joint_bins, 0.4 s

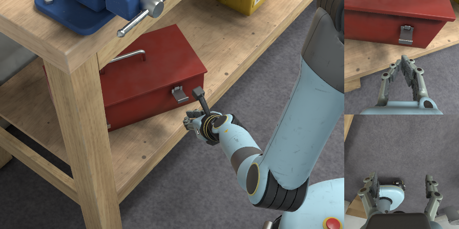R joints 55 0 70 0 -115 0, 619 -241 318, -9 0 -100, 0 -100 0, 104. L joints -8 17 82 -36 -19 -113, 406 433 61, 71 30 -64, 39 -92 1, 0. Torso joints 158. Camera -524 594 1276, 62 -8 -78, -12 -99 0

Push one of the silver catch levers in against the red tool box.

128 128 129 128 128 128 255 143 130 118 147 127 109 0 128
